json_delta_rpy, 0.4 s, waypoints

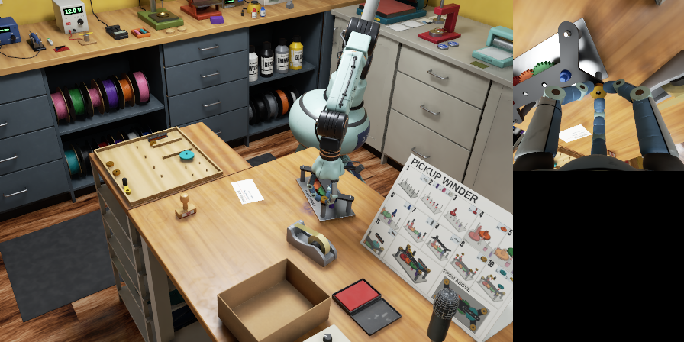R 116 -611 884, 1 -1 -100, -19 -98 1, 19, tips 0 -16 146, 14 9 145, -16 11 146. Base. Camera 527 -1807 1824, -40 73 -56, 88 48 1

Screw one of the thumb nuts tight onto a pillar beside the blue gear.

{"arm": {"position": {"x": -1.7, "y": 1.3, "z": 1.0}, "rotation": {"roll": 0.3, "pitch": 0.2, "yaw": -10.8}, "grip": 0.03, "thumb": {"thumb_x": 1.0, "thumb_y": 22.4, "thumb_z": -13.1}, "index": {"index_x": -31.8, "index_y": -5.7, "index_z": -20.0}, "middle": {"middle_x": 24.2, "middle_y": -28.7, "middle_z": -24.0}}, "base": {"forward": -0.2, "left": 0.2, "turn_left": 0.0}}
